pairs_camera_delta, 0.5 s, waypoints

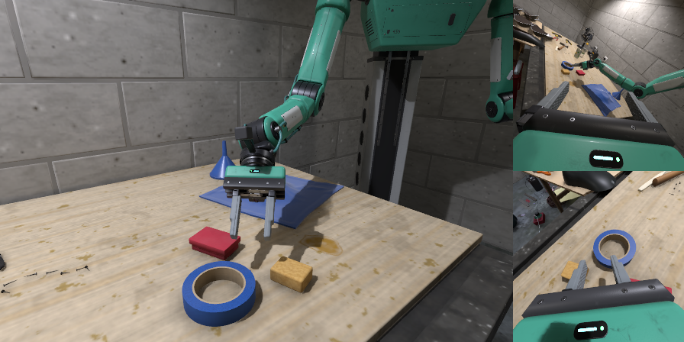R -10 103 468, -8 84 -54, -99 -2 12, 46. L 577 -172 562, -99 10 -5, -11 -67 74, 110. Camera 323, -1 -95 -31

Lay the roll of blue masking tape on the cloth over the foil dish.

R: position x=-1 y=+15 z=-35 rotation rx=-0.4 ry=-1.5 rz=-0.2 | L: rotation rx=+0.0 ry=+0.0 rz=+0.1
